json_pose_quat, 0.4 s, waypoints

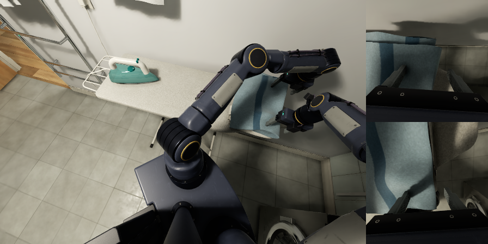R 505 105 974, -4 17 -99, 66 -73 -15, 78. L 682 256 977, 7 22 -97, 66 -75 -12, 94. Camera 2 56 1584, 20 39 -90, 89 -46 0
{"right": {"position": [0.505, 0.105, 0.974], "rotation": [0.084, -0.931, -0.356, -0.013], "gripper": 0.078}, "left": {"position": [0.682, 0.256, 0.977], "rotation": [0.093, -0.931, -0.345, -0.073], "gripper": 0.094}}

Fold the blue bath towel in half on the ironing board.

{"right": {"position": [0.508, 0.108, 0.973], "rotation": [0.082, -0.931, -0.354, -0.015]}, "left": {"position": [0.689, 0.256, 0.975], "rotation": [0.091, -0.932, -0.344, -0.076]}}
